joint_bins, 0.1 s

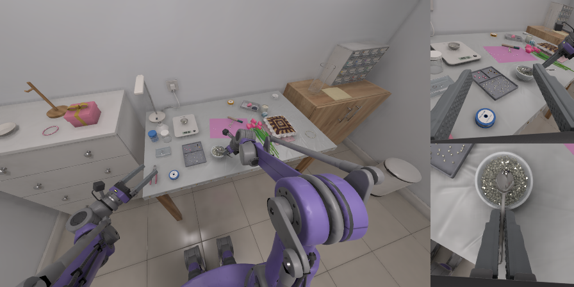R joints 10 12 119 19 61 138, 489 -212 78, 38 19 -90, 44 -90 -1, 6. L joints 29 3 138 90 76 100, 399 169 219, 68 -72 -12, -67 -68 30, 80. Torso joints 230. Camera 35 -21 750, 62 -17 -77, -27 -96 0

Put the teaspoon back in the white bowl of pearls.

129 130 134 132 125 125 17 128 128 128 128 128 128 255 128
